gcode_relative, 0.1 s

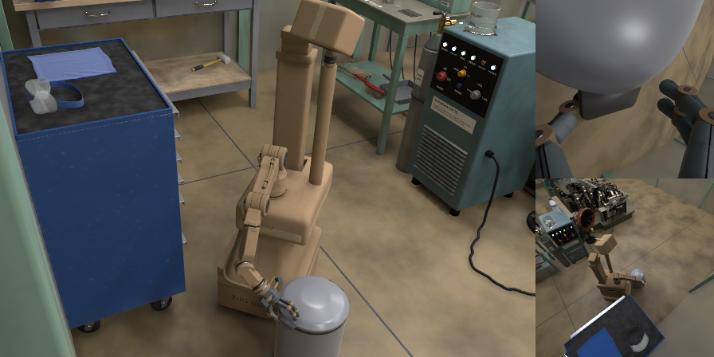R 452 193 372, 12 73 -67, 7 67 74, 60, tips 0 -38 122, 10 37 123, -10 37 123. Camera 1528 416 1711, -78 -23 -58, -31 95 5

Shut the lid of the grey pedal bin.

G91 G1 X-0.2 Y-0.4 Z-1.0 A0.0 B0.0 C-0.2 S59.9
